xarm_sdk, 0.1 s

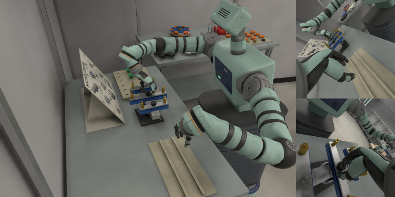R 511 9 129, 0 1 -100, -67 75 0, 33, tips 12 16 104, 18 62 105, 3 62 105. L 442 356 139, 1 0 -100, -13 99 0, 36, tips 13 -15 104, 18 -64 105, 3 -63 105. Base. Camera 656 911 750, -13 -80 -58, -98 18 -3
right.set_servo_cartesian([510.9, 8.7, 128.9, 179.7, 0.2, -138.2])
right.set_gripper_position(353)
right.move_thumb(12.1, 16.4, 104.2)
right.move_index(17.6, 62.4, 105.1)
right.move_middle(3.4, 62.4, 105.0)
left.set_servo_cartesian([441.7, 356.4, 139.4, -179.9, 0.3, -172.6])
left.set_gripper_position(377)
left.move_thumb(12.7, -15.0, 104.3)
left.move_index(17.9, -63.5, 105.1)
left.move_middle(3.1, -63.2, 105.0)
base.move(0.0, 0.0, 0.0)

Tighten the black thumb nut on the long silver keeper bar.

right.set_servo_cartesian([510.6, 8.7, 128.7, 179.9, 0.2, -138.3])
right.set_gripper_position(330)
right.move_thumb(12.7, 18.8, 104.2)
right.move_index(17.6, 60.4, 105.2)
right.move_middle(3.4, 59.9, 105.0)
left.set_servo_cartesian([441.8, 356.5, 139.3, -180.0, 0.3, -172.6])
left.set_gripper_position(379)
left.move_thumb(12.9, -14.8, 104.3)
base.move(0.1, 0.0, 0.0)
